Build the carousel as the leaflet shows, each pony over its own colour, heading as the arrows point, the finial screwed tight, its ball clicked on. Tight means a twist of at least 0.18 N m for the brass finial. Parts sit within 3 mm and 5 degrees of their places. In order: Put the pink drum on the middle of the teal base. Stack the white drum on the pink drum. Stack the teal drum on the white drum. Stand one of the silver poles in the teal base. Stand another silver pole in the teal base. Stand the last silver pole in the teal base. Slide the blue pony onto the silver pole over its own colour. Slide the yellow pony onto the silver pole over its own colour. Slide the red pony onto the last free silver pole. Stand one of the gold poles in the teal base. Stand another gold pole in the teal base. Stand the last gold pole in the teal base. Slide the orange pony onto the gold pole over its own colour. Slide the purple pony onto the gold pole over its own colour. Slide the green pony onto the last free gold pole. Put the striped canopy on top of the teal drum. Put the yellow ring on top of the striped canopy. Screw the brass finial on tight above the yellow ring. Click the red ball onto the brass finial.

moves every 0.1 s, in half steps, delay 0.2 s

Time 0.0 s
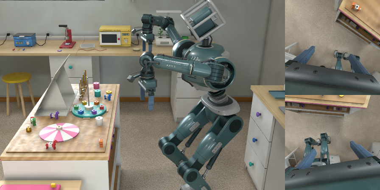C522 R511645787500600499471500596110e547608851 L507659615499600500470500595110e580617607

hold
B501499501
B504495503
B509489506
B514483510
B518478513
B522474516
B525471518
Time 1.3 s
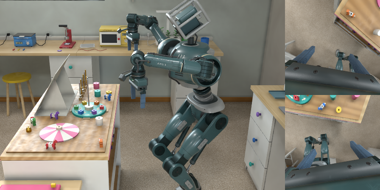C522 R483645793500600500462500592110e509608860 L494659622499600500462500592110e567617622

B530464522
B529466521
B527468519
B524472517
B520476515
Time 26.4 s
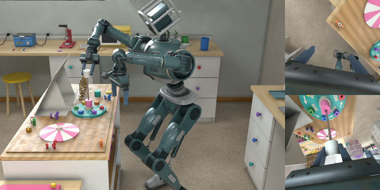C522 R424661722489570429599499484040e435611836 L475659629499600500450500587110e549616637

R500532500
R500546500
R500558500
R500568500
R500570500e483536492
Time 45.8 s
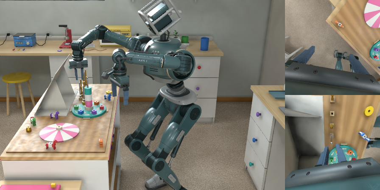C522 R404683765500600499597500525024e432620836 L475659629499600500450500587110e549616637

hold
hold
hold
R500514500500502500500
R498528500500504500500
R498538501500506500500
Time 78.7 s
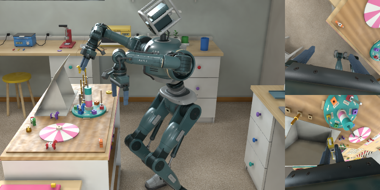C522 R413666740460588474554500416015e430619830 L475659629499600500450500587110e549616637

R500552502
R500532500
R500516500
hold
hold
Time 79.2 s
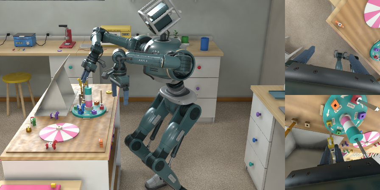C522 R413678740459588474552499414015e429623829 L475659629499600500450500587110e549616637

hold
R500500500
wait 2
R500510500500502502500
R500520500
R502522500
R500520500
R500526500
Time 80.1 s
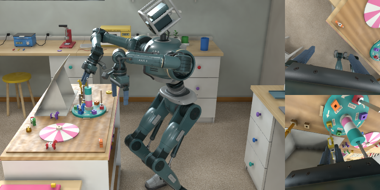C522 R413682740458587475551499414015e428624829 L475659629499600500450500587110e549616637

R500534500
R500548500
R500560500
R500562502e496522493
R502554500
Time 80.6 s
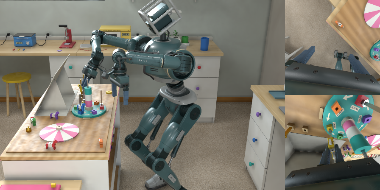C522 R413690740459587475551499414015e427630828 L475659629499600500450500587110e549616637

R502544500
R500536500
R500526500
R500516500
R500508500
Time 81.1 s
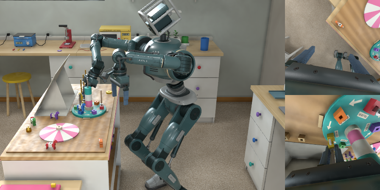C522 R413703740459587474551499414015e426634826 L475659629499600500450500587110e549616637

hold
R500502502502500500500
hold
hold
R500502500500500500515
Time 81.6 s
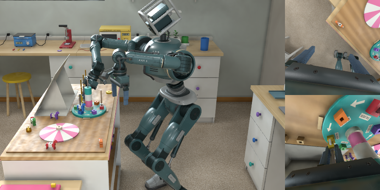C522 R413704740459587474551499414015e426635826 L475659629499600500450500587110e549616637

R500498500
R500482500
R500462500
R500438500
R500416500e508458508
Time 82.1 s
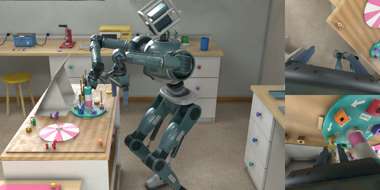C522 R413701740458587475551499414030e426633827 L475659629499600500450500587110e549616637

R500400498e510450509
R500394498e512450511
R500394500e512456509
R498394500e513458505
R498394500e514458503
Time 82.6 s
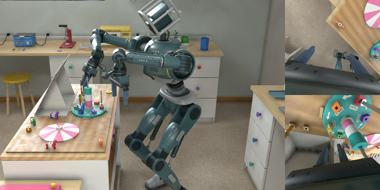C522 R413679740458587475551500414030e429622829 L475659629499600500450500587110e549616637

R500400500e514460503
R500414500498500500500
R500434500
R500458500
R500478500
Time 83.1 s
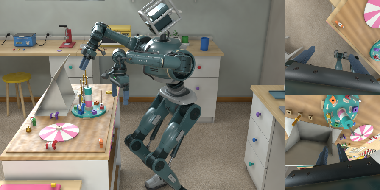C522 R413654740458587474551500414030e432613830 L475659629499600500450500587110e549616637

R498492500
hold
R500500500
hold
hold
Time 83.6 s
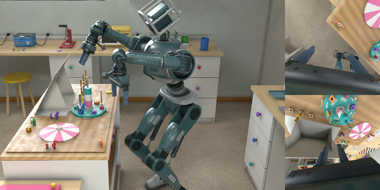C522 R413649740458587475551500414030e432612829 L475659629499600500450500587110e549616637

hold
B500501500
B502504500
B504508500
B507512500
B509516500
B511520500
B513523500
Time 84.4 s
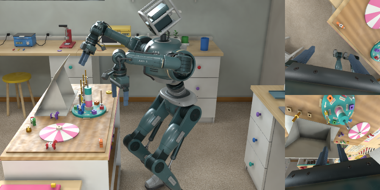C522 R413649736458587474551500414030e433612824 L475659625499600500450500587110e549616631

B515526501
B516529501
B518532500
B519535500
B520537500
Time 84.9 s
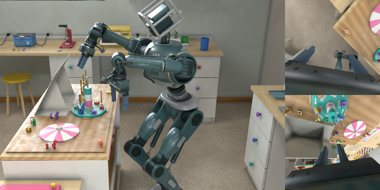C522 R413649721458587474551500414030e433612808 L475659609499600500450500587110e549616615

B521538501
B522539501
B523539501
B523540500
B522540500
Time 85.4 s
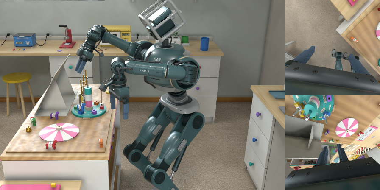C522 R413649698458587474551500414030e433612785 L476659587499600500450500587110e550616592

B521539500
B521538501
B521537501
B520535500
B518532500
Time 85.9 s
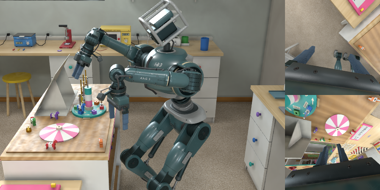C522 R414649674458587474551500414030e433612761 L477659563499600500450500587110e550616569

B516530500
B515527500
B513524500
B511520501
B509516501
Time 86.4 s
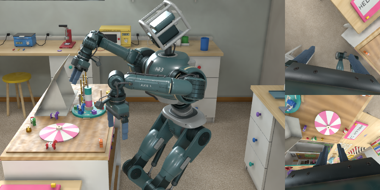C522 R414649656458587474551500414030e433612744 L477659545499600500450500587110e551616552

B507512500
B505509500
hold
hold
hold
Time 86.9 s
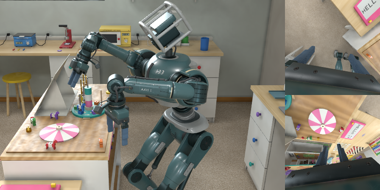C522 R414649647458587474552500414030e433612737 L477659536499600500450500586110e551616545

hold
hold
hold
R500500500
hold
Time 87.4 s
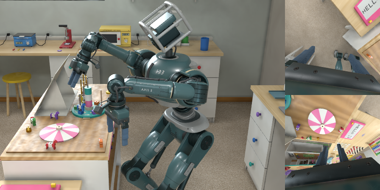C522 R414649647458587474552500414030e433612737 L477659537499600500450500586110e551616545

hold
E497500
E479502
E452505
E428508
E422509
E439507
hold
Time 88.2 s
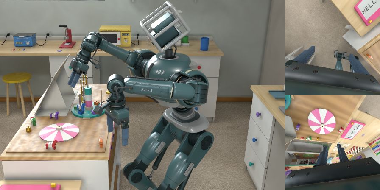C522 R414649647458587474552500414030e433612737 L477659537499600500450500586110e551616545

hold
hold
hold
hold
hold
R493506489500504500500
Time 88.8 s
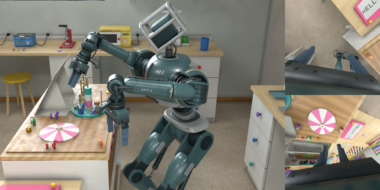C522 R414649647458587474552500414030e433612737 L477659537499600500450500586110e551616545

R483514476500510500500
R473532459500516500500
R463550448500522500500
R458564439500526500500
R456570437500526500504
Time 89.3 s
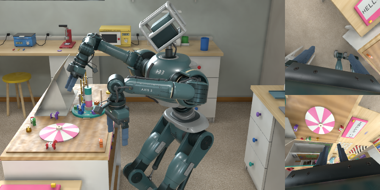C522 R409655640456587479542499409030e431613727 L477659537499600500450500586110e551616545

R456574435500528500500
R456576437500528500500
R460578438500528500500
R461580442500528500500
R465584448498526500500e510544418
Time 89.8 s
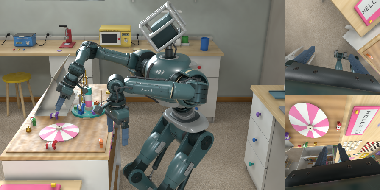C522 R397677621453588492516500401034e429621704 L477659537499600500450500586110e551616545

R470586455498526500500
R478580468500522500500
R485570480500518500500
R493552491498514502500
R498534496498510502500
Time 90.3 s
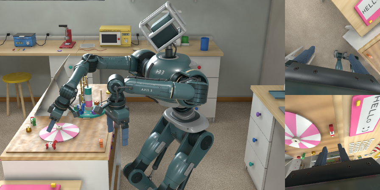C522 R392697612453588502496499400034e432633685 L477659537499600500450500586110e551616545

R500516498
R498506498
hold
R500500500
hold
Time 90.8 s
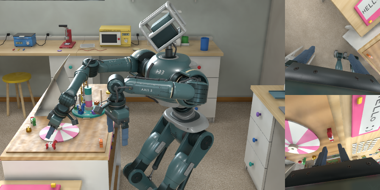C522 R391701612453588502493499400034e433636683 L477659537499600500450500586110e551616545

hold
R500520500
R500540500500500498500
R500554502
R500554502
R500544500
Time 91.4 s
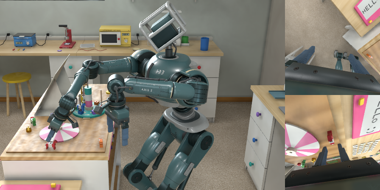C522 R391707612454589502493499400034e433640683 L477659537499600500450500586110e551616545

R500530500
R500514500500502500500
hold
hold
R500498500500500500473
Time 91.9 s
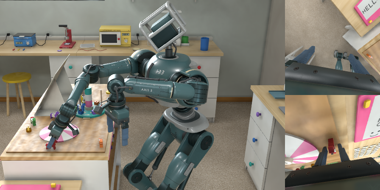C522 R392714612454589503492499400034e434644681 L477659537499600500450500586110e551616545

hold
R500500500
hold
hold
hold
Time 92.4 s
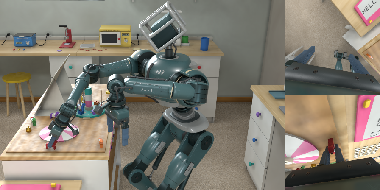C522 R392714612454589503492499400015e434643681 L477659537499600500450500586110e551616545

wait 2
R500488502500498500500
R503476508500494500500
R512466529500486500500
R522466550500476500500
R529464569500468500500
R536464580502464498500
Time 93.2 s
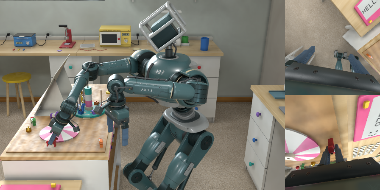C522 R393709616453588499499499400015e429638691 L477659537499600500450500586110e551616545

R539466586502464498500e484460617
R539468586502464500500e494464618
R539470588502462500500e503474621
R541470588502462498500e513478621
R541470588500462498500
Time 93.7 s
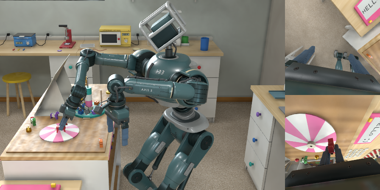C522 R402700637455588485531499405015e426628722 L477659537499600500450500586110e551616545

R541470586500462498500
R541470588500462500500
R541470588502462500500
R541470588502462498500
R541470588500462498500
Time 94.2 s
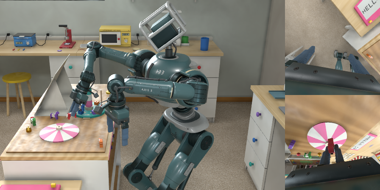C522 R413691660463588471561499421015e435628754 L477659537499600500450500586110e551616545

R543470587500462498500
R543468587500462498500
R543468587500462498500
R543468587500462500500
R545470589500462500500
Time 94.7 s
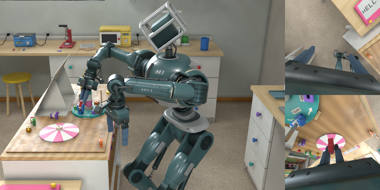C522 R423683683474588460583499445015e458640781 L477659537499600500450500586110e551616545

R543470589500460498500e594570541
R543470589500460498500e584570526
R543474589500460500500e574562513
R543482591500462500500e569552508
R541492586500464500500e561544503
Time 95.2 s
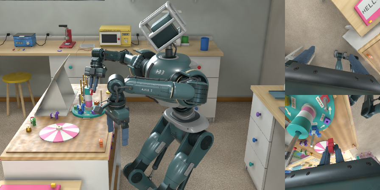C522 R434675707488588454597500476015e482657790 L477659537499600500450500586110e551616545

R530512563502472498500e549534502
R519526538502480498500
R508530519
R503526508500496500500
R500516502
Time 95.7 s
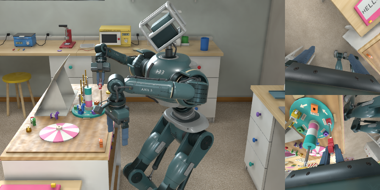C522 R441677723500588453600500500015e493665790 L477659537499600500450500586110e551616545

hold
hold
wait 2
R496506502504502501500
R495512505506502501500
R497516504
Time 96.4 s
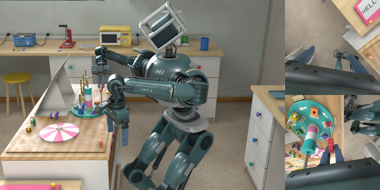C522 R442679723500588453600500501015e495665791 L477659537499600500450500586110e551616545

R500518502
R500526500
R500536500e516512498
R502548498e520514498
R500558498e522512497
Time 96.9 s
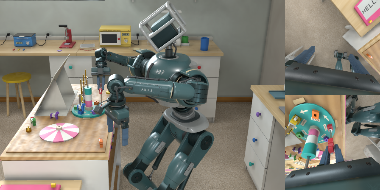C522 R441685724500589455600501500015e497666791 L477659537499600500450500586110e551616545

R502560498e524508499
R502556500e520508498
R500546500
R500536500
R500526500
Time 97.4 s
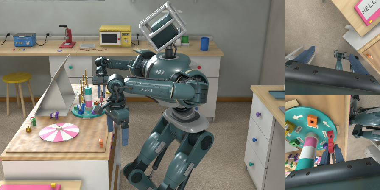C522 R441699723500589455600501500015e502668790 L477659537499600500450500586110e551616545

R500518500
hold
hold
R500500500500500500515
R500496502
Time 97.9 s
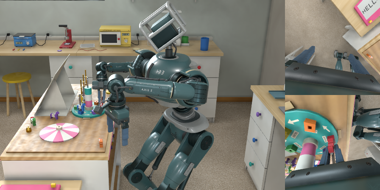C522 R441704723499589455600501500015e503668790 L477659537499600500450500586110e551616545

R499480508
R500464518e502504498
R499454524500504500500e504504498
R496450531500510500500e506502499
R487452546502518500500e508502499
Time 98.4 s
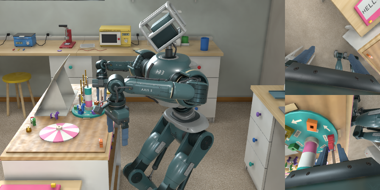C522 R441699726499589455600501500030e504668790 L477659537499600500450500586110e551616545

R480458563502528500500e514502498
R471468578502534500500e518502498
R468476587502538500500e521484504
R465482589504540500500e519472508
R463486591504540498495e509478507
